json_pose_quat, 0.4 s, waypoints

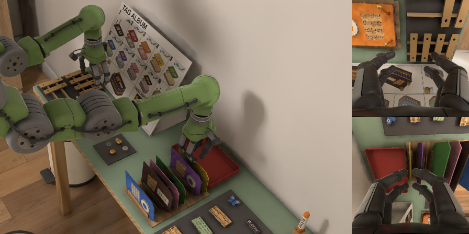R 641 -232 124, 0 0 -100, -100 -7 0, 8, tips 19 -12 146, 18 12 147, -18 12 146, -18 -12 146. L 552 280 74, -1 0 -100, -6 100 0, 75, tips 18 51 147, 18 -40 147, -18 -42 147, -18 40 147. Base. Camera -11 -1001 1239, 43 58 -70, 84 -53 8
{"right": {"position": [0.641, -0.232, 0.124], "rotation": [0.001, 0.731, -0.682, -0.001], "gripper": 0.008, "thumb": [0.019, -0.012, 0.146], "index": [0.018, 0.012, 0.147], "middle": [-0.018, 0.012, 0.146], "ring": [-0.018, -0.012, 0.146]}, "left": {"position": [0.552, 0.280, 0.074], "rotation": [0.003, 0.031, -1.000, 0.001], "gripper": 0.075, "thumb": [0.018, 0.051, 0.147], "index": [0.018, -0.040, 0.147], "middle": [-0.018, -0.042, 0.147], "ring": [-0.018, 0.040, 0.147]}, "base": [0.000, 0.000, 0.000]}

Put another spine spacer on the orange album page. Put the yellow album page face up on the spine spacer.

{"right": {"thumb": [0.019, -0.011, 0.146], "index": [0.018, 0.011, 0.147], "middle": [-0.018, 0.011, 0.146], "ring": [-0.018, -0.011, 0.146]}, "left": {"position": [0.555, 0.287, 0.041], "rotation": [0.000, 0.031, -1.000, -0.001], "gripper": 0.043, "thumb": [0.018, 0.035, 0.147], "index": [0.018, -0.021, 0.147], "middle": [-0.018, -0.023, 0.147], "ring": [-0.018, 0.021, 0.147]}}
